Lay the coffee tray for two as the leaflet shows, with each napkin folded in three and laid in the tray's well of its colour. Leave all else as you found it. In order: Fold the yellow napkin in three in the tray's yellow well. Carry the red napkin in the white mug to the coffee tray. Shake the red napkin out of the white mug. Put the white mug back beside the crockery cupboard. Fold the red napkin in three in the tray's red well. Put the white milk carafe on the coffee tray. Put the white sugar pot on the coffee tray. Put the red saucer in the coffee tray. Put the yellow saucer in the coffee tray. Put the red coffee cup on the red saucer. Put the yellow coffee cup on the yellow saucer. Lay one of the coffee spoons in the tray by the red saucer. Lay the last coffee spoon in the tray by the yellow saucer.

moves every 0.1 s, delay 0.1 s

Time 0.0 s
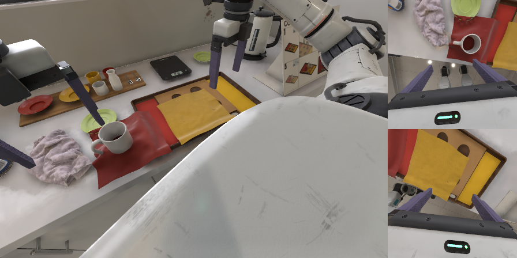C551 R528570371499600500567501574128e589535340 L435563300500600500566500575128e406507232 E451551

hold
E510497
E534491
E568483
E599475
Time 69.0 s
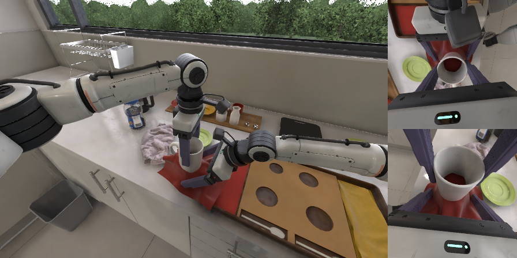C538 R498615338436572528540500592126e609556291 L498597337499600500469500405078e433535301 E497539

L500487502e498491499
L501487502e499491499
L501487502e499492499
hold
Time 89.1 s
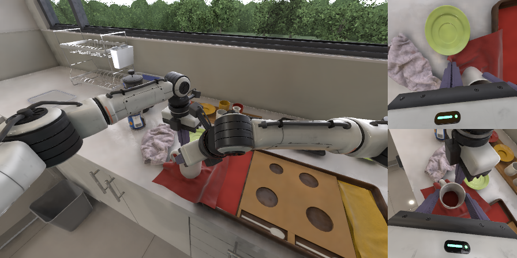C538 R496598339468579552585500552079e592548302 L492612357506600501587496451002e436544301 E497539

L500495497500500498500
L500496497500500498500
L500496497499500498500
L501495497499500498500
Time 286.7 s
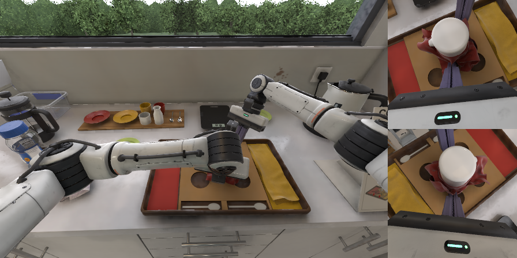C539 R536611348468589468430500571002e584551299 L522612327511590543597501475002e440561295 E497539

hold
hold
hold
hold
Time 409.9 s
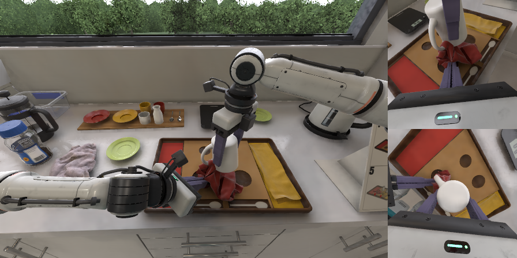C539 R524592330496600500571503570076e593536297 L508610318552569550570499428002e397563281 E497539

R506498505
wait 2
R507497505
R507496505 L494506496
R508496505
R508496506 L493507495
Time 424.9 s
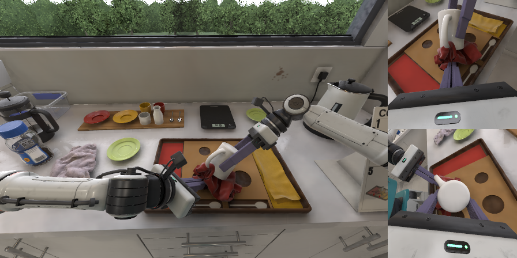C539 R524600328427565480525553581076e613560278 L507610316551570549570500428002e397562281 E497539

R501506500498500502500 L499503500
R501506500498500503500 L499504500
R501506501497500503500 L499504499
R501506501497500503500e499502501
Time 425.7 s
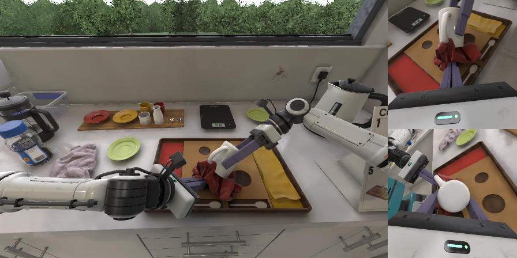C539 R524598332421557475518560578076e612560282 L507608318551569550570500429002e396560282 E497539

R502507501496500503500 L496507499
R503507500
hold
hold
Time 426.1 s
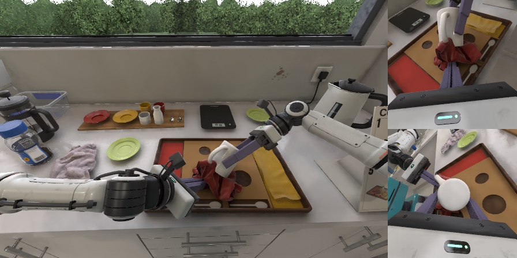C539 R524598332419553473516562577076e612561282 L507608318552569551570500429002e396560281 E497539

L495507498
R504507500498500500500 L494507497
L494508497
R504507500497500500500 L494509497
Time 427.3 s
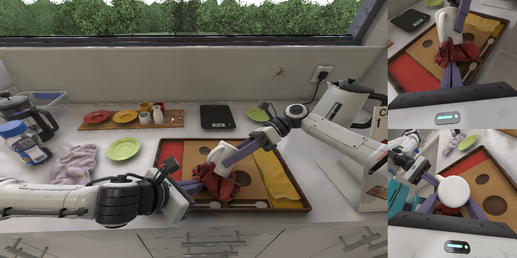C539 R523598332417549473513564576076e611562282 L505608317553567552570500428002e393561279 E497539

hold
hold
L492514496
R507506501 L495511498
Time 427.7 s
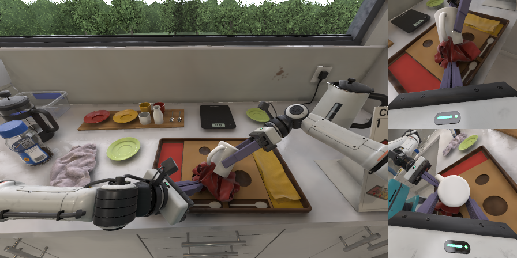C539 R523598332417549473513564576076e611562282 L505608316553567552570500428002e393561278 E497539

R505505500 L500508501
R504504500 L506504506495498505500
R502503499 L511500509
R502502499 L514497510497499503500
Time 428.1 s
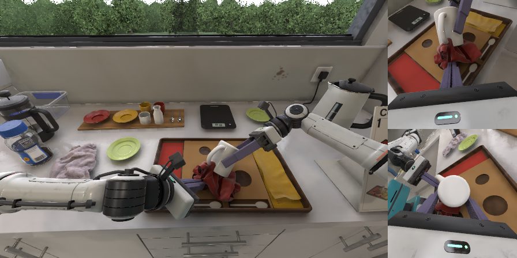C539 R524598332417548473513565574076e611562282 L508608319549572549571499430002e399560283 E497539

R502501499 L513495510499499502500
R501499500495502498500 L509493508
R500498501491505496500 L505493506499500500500
R500496501489506496500 L501492506499501500500e500489503
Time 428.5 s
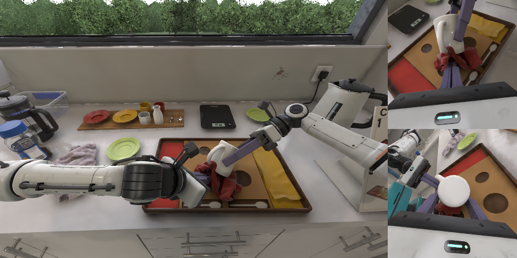C539 R524600331417549472518571568076e611564281 L512608321548574548571500430002e403560286 E497539

R500494502488506497500 L499491505500502500500
R500494503488507497500 L497491504
R500495503488507496500 L497492505500501500500
R500495502488507496500 L498494505
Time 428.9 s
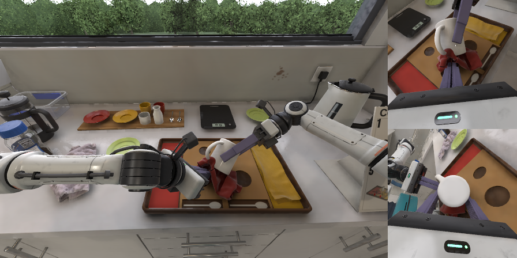C539 R524598332417548472529580552076e610563282 L511604323549574547570500428002e402556286 E497539

R500496502487507497500 L498495505500501500500
R500497502487508497500 L498495505
R500497502488507496500 L498496505500502500500
R500498502488507496500e500494502 L498496505
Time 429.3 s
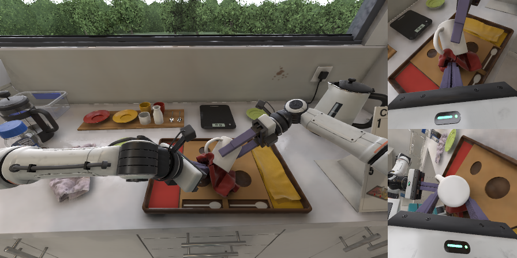C539 R524597333417548472539587532076e609562283 L510602325550574546568500427002e401554286 E497539

R500498502488507497500 L498496505500501500500
R501498501488507497500 L498496505500501500500
R501499501487507496500 L498497505500502500500
R500499502487507496500 L498497506
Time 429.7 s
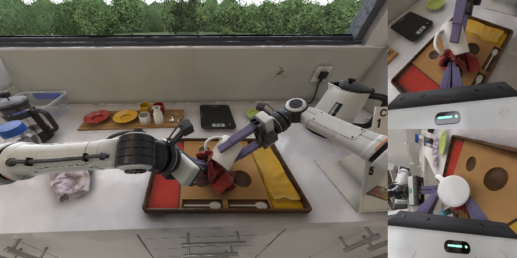C539 R526599333417547471546588510076e611562283 L510603326550574545567500426002e401555284 E497539

R500499502488507497500 L498498506500501499500
R500499501488507497500 L499499506500501500500
R500499501488508496500 L499500505500501500500
R500500501488507496500 L500501505
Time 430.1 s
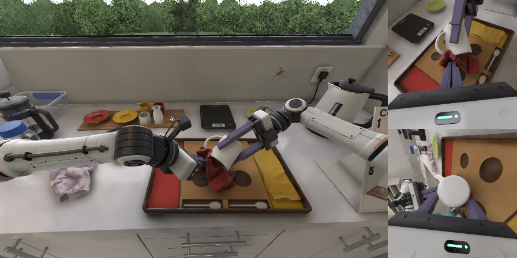C539 R526599334416546472551585488076e611562283 L510602329551574544566499425002e401554284 E497539

R501501500487507497500 L499501506500501500500
R501501500487507497500 L499501505500502500500
R501501501488507496500 L499501505
R500500501488507496500e501495501 L498501505500501500500
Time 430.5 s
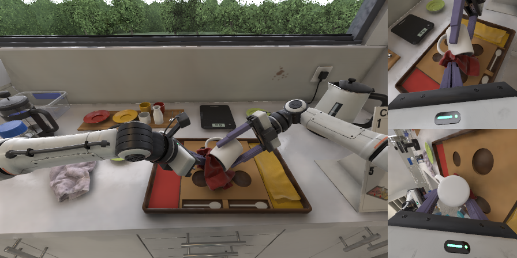C539 R526600334416546472553577466076e611561283 L509602331552574543564499423002e400554284 E497539

R500501501487507496500e501495501 L498502505500502500500
R501501501488507496500e501497500 L499502505
R501502500488507497500e501499499 L499503505500501500500
R501502500488507497500 L500504504500501500500
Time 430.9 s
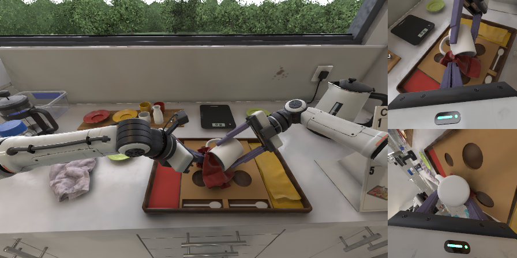C539 R525598335415545473553566446076e610557284 L508601335553574542562499422002e399551285 E497539

R501502500487507496500 L500505504
R500502500487507496500 L500505504500501500500
R500503500488507496500 L501506504500502500500
R500503500488507496500 L501506504
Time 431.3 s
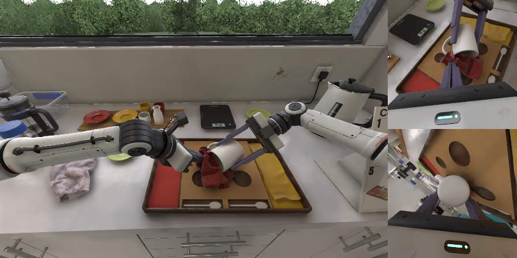C539 R526602334415545473550550429076e611560284 L509606335554574541561499421002e401555284 E497539

R501503500488508497500 L500506504500501500500
R501503500488508497500 L500506504500502499500
R500503500488507496500 L501506504
R500503500488506496500 L500506504500501500500
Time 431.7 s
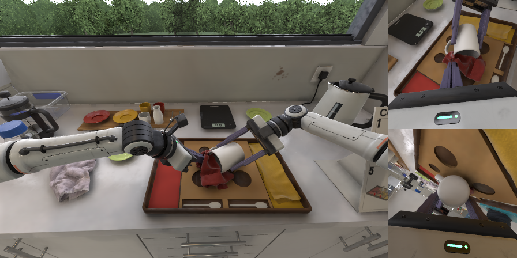C539 R527604334415545474543532416076e612560283 L509608337555573540560499420002e401556284 E497539

R500503500489506497500 L500506503
R501502500492505498500 L500505502
R501501500495503499500 L500503502500501500500
hold
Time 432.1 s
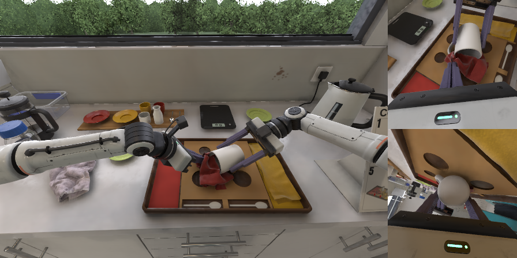C539 R527605334415545474538520409076e612560283 L509610339556573539559499419002e401557284 E497539

hold
R500499500500500500500
hold
R499499500500500500524
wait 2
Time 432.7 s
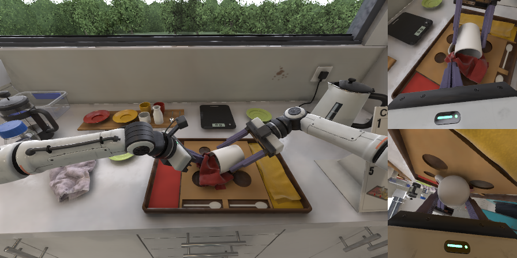C539 R527605334415545474537519409076e611560283 L509610339556574539558499419002e401557284 E497539

hold
R501500500
hold
hold
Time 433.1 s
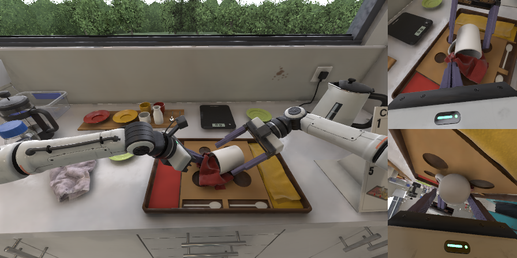C539 R526602333414545475536519409100e610557282 L509608339556573538557499418002e400555285 E497539

hold
R500500499500500497500
R501499499499500495500
R503497500499499491500
R504497500499498488500
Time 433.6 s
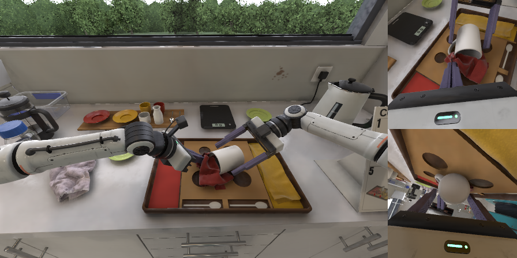C539 R527605333417549474538516409100e612557284 L509610339556573539558499419002e401557284 E497539

R503496500499498486500
R503496500499498484500
R503496501499498484500
R503497501499498484500
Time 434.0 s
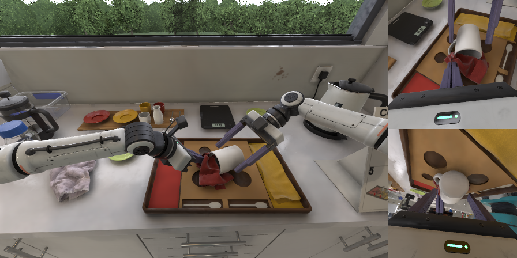C539 R529603334431566471544506410100e608550288 L509610339556574539558499419002e401557284 E497539

R502498502499498484500
R501498502499498484500
R500499502499498484500
R500500502499498484500
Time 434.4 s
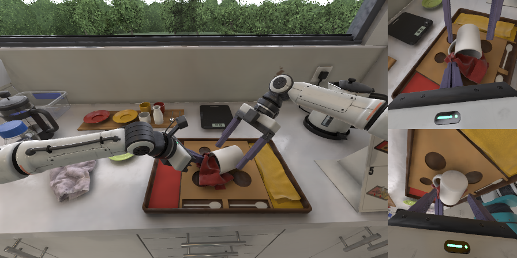C539 R529599334449580468545493411100e600541292 L509608338556574538557499418002e400555285 E497539

R500500502499498485500
R499499502499498485500e476484511
R499499502499499484500
R499498503499498484494
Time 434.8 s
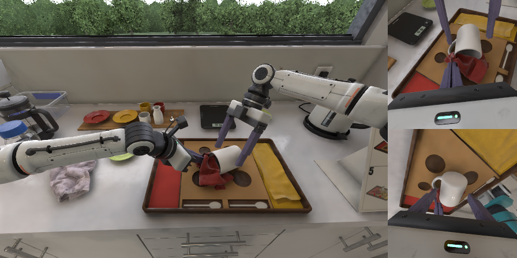C539 R530601335470589465545481413100e590537298 L509610339556574539558499419002e401557284 E497539

R500499503499498484500
R499498503499498484500
R499499502499498484504
R499498502499498485500
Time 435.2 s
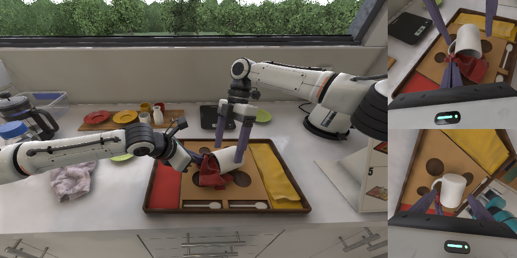C539 R529601336494593463542468415094e576534302 L509611339556574539558499419002e401557284 E497539

R500498503499498485500
R500497503499498487500
R500498501500499490500
R500499501500499493500
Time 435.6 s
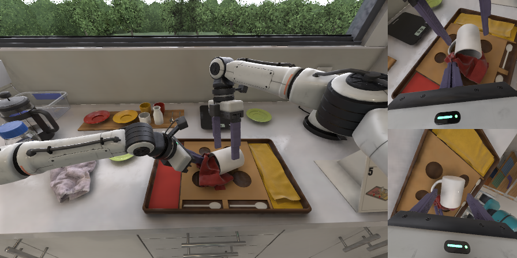C539 R529600338514591461536459416094e563534303 L509611339556574539558499419002e401557284 E497539

hold
hold
hold
hold
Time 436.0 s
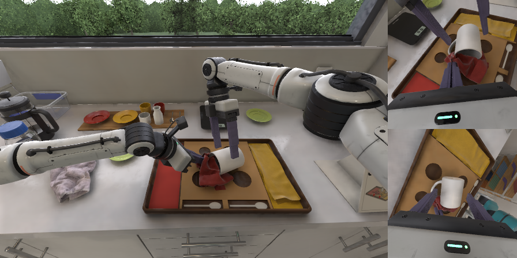C539 R529599338518590461535457417094e560534303 L509611339556573539558499419002e401557284 E497539

R500501499
R499503498500499500493
R499504498
R499505498500499500500
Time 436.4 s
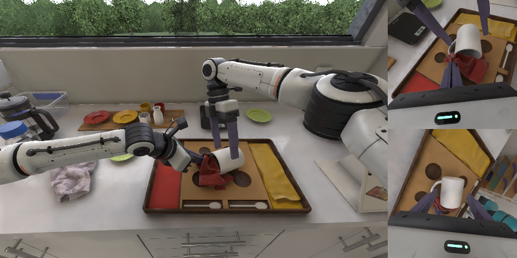C539 R529600337518590461536457417094e561534303 L509611339556573539558499419002e401557284 E497539

R499505498500499501500
R499505498500498501500
R500505498
R501506498
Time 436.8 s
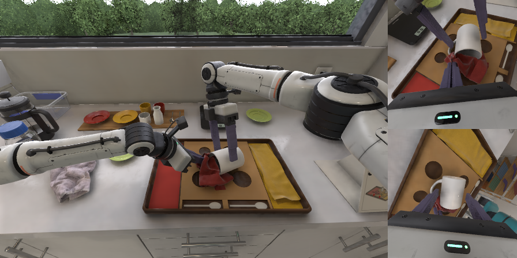C539 R528602336518591462538458418087e562535303 L509611339556573539558499419002e401557284 E497539

R501506498
R501505497
R501505497
R501505498
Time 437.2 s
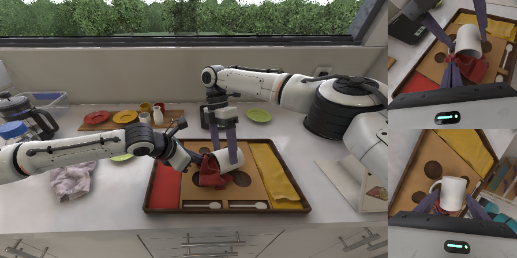C539 R529605335518591462538458418087e564536303 L509611339556573539558499419002e401557284 E497539

R501505498e501498500
R501505498
R501504498
R502504498
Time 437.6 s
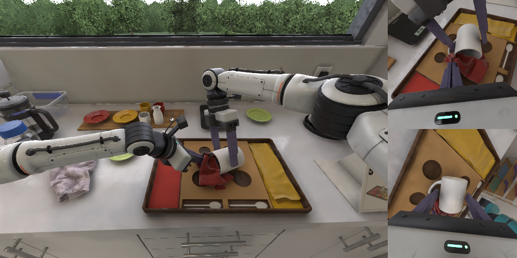C539 R529606334518591462538458418087e565535303 L509610339556573539558499419002e401557284 E497539

R502504499500500500496
R503503500
R503502501
R503500501500500500506
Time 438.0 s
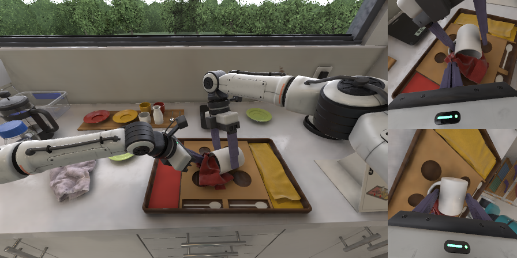C539 R530605334518591462537458417087e565533303 L509608338556573538557499418002e400555285 E497539

hold
hold
R500500500
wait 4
R500500500500500500460
R500500500500500500460
R500500500500500500460
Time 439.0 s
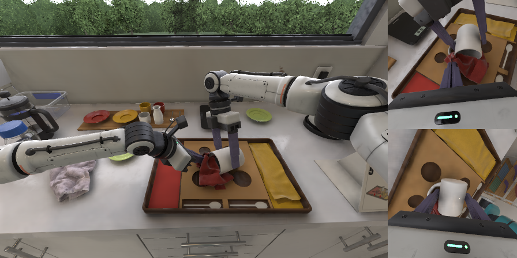C539 R531608334518591462538458418083e566536303 L509610339556573539558499419002e401557284 E497539

hold
R500500500500500500490
R500500500500500500490
R500500500500500500490
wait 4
R501500500 L498500499
L497500497
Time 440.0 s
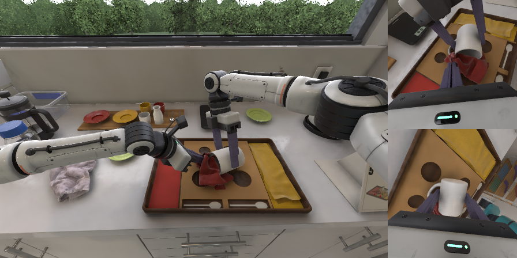C539 R531608334518591462538458418078e566536303 L509610339556573539558499419002e401557284 E497539

R502500501 L496501497
R503500501 L496501497
L497501497
R502500501 L497501497
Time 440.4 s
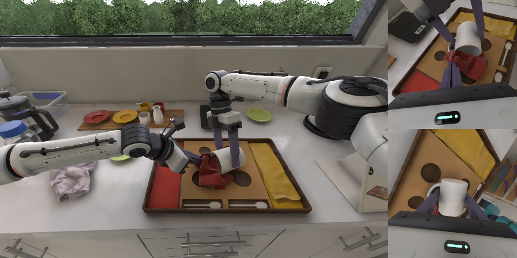C539 R532608335518591462538458418078e566536303 L507611337556573539558499419002e399557283 E497539

R502500501 L496501498e497496499
R502500501 L496501498
R502500501 L497500498
R503500502 L496501497
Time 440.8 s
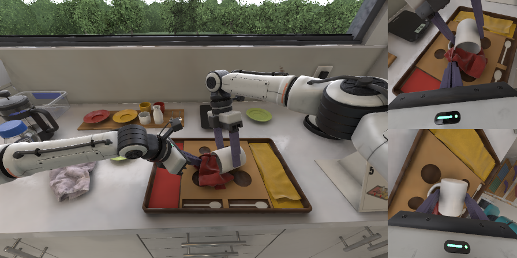C539 R531603337518591462538458418078e565531305 L505606338556573539558499419002e397552284 E497539

L496501497
R503500502 L495501497
R504500502 L495501497
L494502497
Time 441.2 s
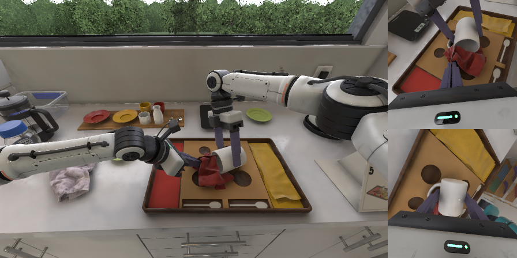C539 R531603337518591462539457418078e565531305 L504606337556573539558499419002e395552283 E497539

R505500502 L493502497
R506501503 L493502497
R506500503 L493502498
hold
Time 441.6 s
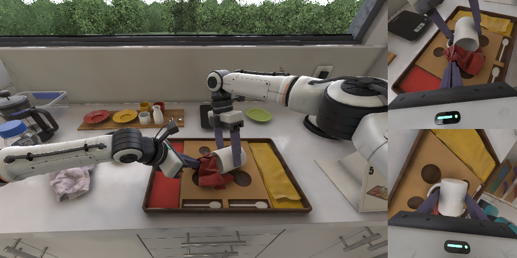C539 R531603337518590461540457419078e566531306 L503606336557573539558499418002e394552282 E497539

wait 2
R507500504 L492502498
R508500504 L491502498
R509500504 L490502498
L490502498
